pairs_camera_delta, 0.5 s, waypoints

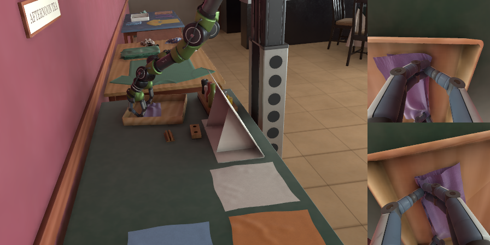R -207 -112 1953, 9 90 42, 98 -1 -17, 0, tips 0 -17 144, 12 -4 145, -12 -2 145. L -235 -35 1793, 9 90 42, -98 2 18, 0, tips 0 -1 142, 12 -6 145, -12 -6 145. Base. Camera 743, -7 -90 -42

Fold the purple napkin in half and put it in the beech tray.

R: position x=-1 y=+0 z=+0 grip=+26 thumb thumb_x=+0 thumb_y=-6 thumb_z=+2 index index_x=+0 index_y=+25 index_z=+2 middle middle_x=+0 middle_y=+24 middle_z=+1 | L: position x=+0 y=+0 z=+0 grip=+26 thumb thumb_x=+0 thumb_y=+23 thumb_z=+4 index index_x=+0 index_y=-16 index_z=+1 middle middle_x=+0 middle_y=-15 middle_z=+2
